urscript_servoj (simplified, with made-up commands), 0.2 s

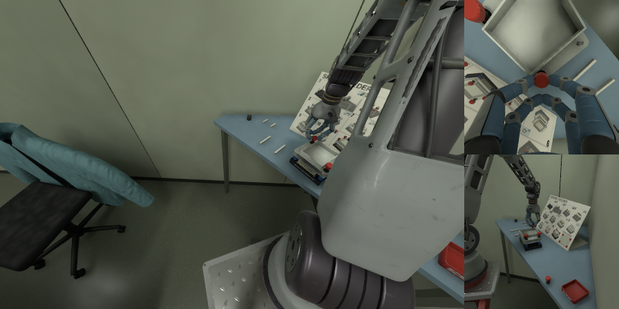R joints 40 25 111 0 44 -105, 689 -320 110, 0 0 -100, 42 91 0, 18, tips 19 -17 146, 18 17 146, -18 6 146, -18 -4 146. Torso joints 355. Base. Camera 307 166 527, 66 -21 -73, -30 -95 0
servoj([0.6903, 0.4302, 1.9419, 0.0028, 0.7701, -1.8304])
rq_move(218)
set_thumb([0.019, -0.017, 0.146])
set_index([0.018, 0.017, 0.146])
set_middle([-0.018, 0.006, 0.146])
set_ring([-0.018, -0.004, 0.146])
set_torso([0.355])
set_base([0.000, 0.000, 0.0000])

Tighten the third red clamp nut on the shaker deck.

servoj([0.7082, 0.4253, 1.9434, 0.0033, 0.7724, -1.3688])
rq_move(249)
set_thumb([0.019, 0.006, 0.135])
set_index([0.018, -0.014, 0.129])
set_middle([-0.018, -0.024, 0.126])
set_ring([-0.018, 0.027, 0.124])
set_base([0.000, 0.000, 0.0004])
